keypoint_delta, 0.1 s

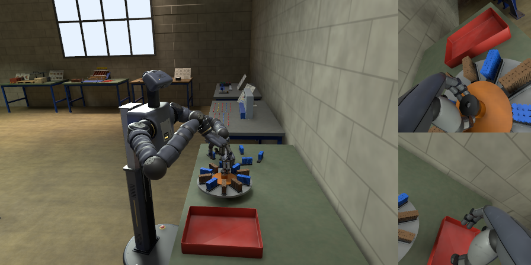R 83 521 1109, 0 100 0, 95 0 -32, 59, tips 15 10 124, 23 84 126, 6 84 125, -10 40 66, -21 39 60. L 133 715 1339, 0 100 0, -17 0 99, 32, tips 15 -23 124, 25 -71 126, 6 -68 125, -10 -40 63, -21 -39 56. Base. Camera 1645, -1 33 94, 100 3 0

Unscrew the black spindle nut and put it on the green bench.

R500500500495500501504500498t500500500i500500500m500500500r500500499l500500499 L499499499489501480510500519t504463485i496523493m500517493r500500498l500499498 B500500500
